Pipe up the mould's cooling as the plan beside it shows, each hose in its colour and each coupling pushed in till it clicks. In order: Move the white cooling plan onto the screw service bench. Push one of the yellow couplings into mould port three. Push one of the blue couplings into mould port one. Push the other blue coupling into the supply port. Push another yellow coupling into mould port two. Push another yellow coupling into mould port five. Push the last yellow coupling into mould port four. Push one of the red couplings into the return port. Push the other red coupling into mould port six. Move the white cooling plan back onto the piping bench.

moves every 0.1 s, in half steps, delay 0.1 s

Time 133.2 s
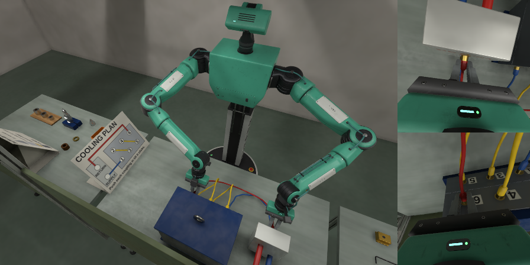C548 R485750369484592464591500458016e433666451 L578751327482590460409500540016e662669395

hold
R502498508502500499519 L501496506500500500519
hold
hold
hold
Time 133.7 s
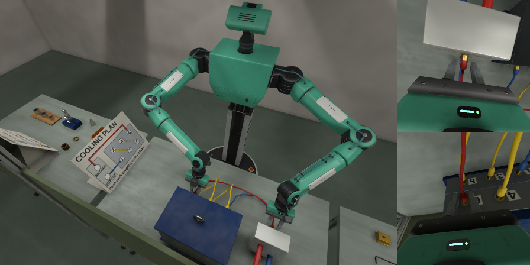C548 R486750369484592465591500458035e433666451 L578750328482590460409500541035e662668395

R499488507500500500504 L503486507
R501460522 L513458525502500499500
R498432543500502500504 L532428541
R481416568500506500500 L551406549504500498500
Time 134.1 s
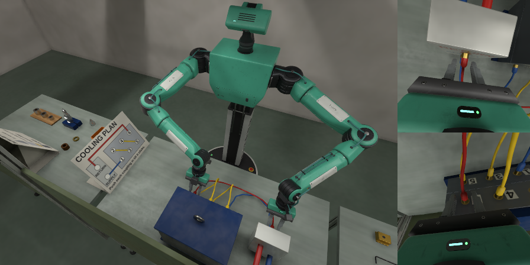C548 R486745372484592465591500458043e429661453 L580745330483590461409500540035e667665399

R458416585503516501504 L568402548507500497504
R436428591507532501500 L585410542511500495500
R422444589513546500504 L598424537512502492504
R416454580518558501500 L606434531515502493500
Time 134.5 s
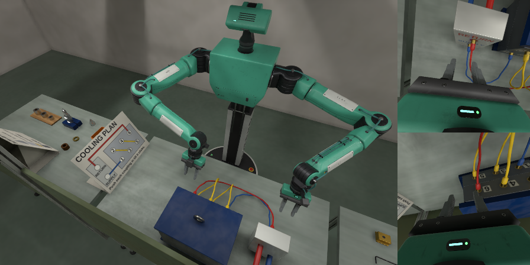C548 R476729390478593471583502444051e417652465 L596726340485593466409500540043e682656411

R418460570518564501504 L604442530515502493500
R418464566517566499500 L596450527513502494500
R413466564518566496504 L581460524509500496500
R409466561517566494500 L563468517505500498500
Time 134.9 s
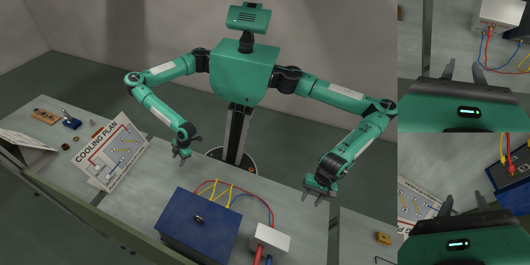C548 R459720404472596494549509413059e409648475 L618714345488596475409500542043e692651424

R409468557516566493504e469486554 L543476513503500497506e509494516
R411470551516566491500 L521488508
R412470549513566490504 L506496504500500500496
R414468548511566491500
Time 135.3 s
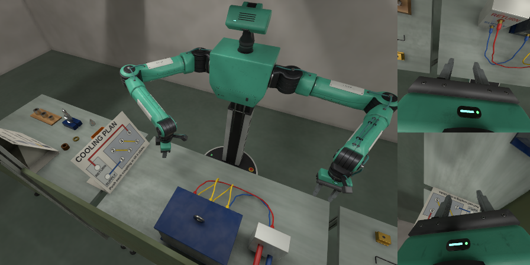C548 R440714416482597517504518402067e402646488 L625711347490597476409501542049e694650428

R414468548510566489504
R416468547509566485500
R416470547507564486500
R417470544505564487500e482496567
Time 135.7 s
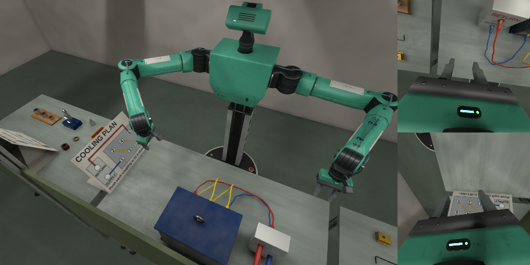C548 R422707426503596527460526412071e397646503 L625711347489597476409500542045e694650428

R418470542502564486500e485494564
R417468540500564485500 L501498502
R416468538498564486500
R416474538496564486500
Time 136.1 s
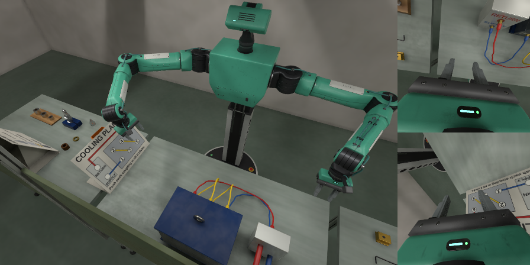C548 R404701434526594521427534441071e394646519 L625711347489597476409500542045e694650428

R415478535494564487500
R410484534494564487500
R409490533492564488500
R409496531489566490500
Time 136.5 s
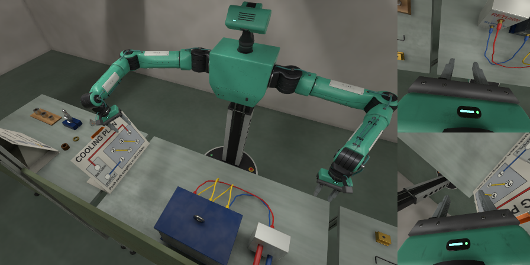C548 R385697441542591500411541479071e393647532 L625711347489597476409500542045e694650428

R406502530487564491500
R401510530488564492500
R397520529489562494500
R392528529488552497500e502506519
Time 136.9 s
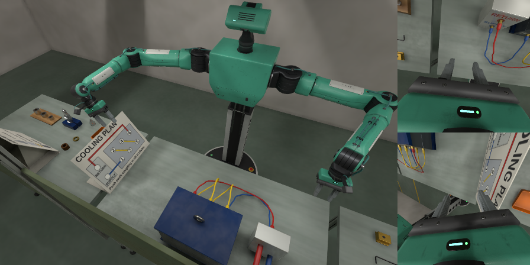C548 R364698448542586472414547518071e394650542 L625711347489597476409500542045e694650428

R398536527490538498500e500508496
R416546518494522501500e494512468
R442554507498510501500
R475552494
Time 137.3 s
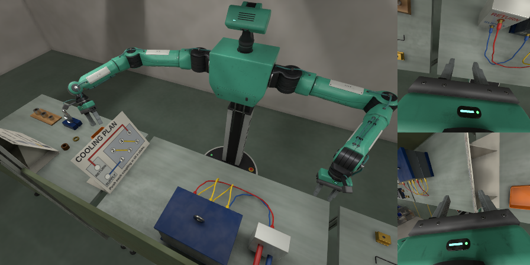C548 R344707453535583457422551536071e394652538 L625710348490597476409500542045e694650428

R499542489
R506520495
R504502500
hold
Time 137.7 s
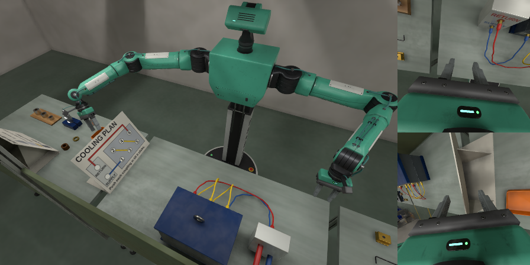C548 R342714451534584457422551536071e394654535 L625711347490597476409500542045e694650428

hold
hold
hold
R503496503 L502500499
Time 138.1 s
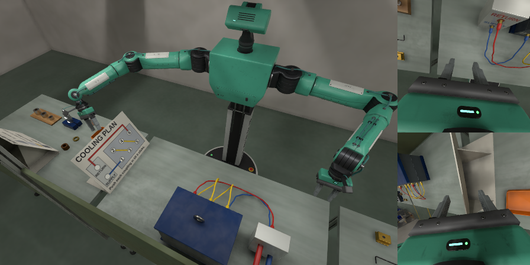C548 R342714451534584457422550536071e394654535 L625711347490597476409500542045e694650428

R505496502
hold
hold
hold
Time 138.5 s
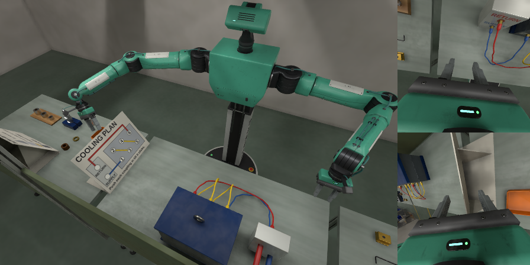C548 R342714451534584457421550536071e394654536 L625711347490597476409500542045e694650428

R515520493498500501503
R527540483498502501481
R530548480
R525544478500500500467
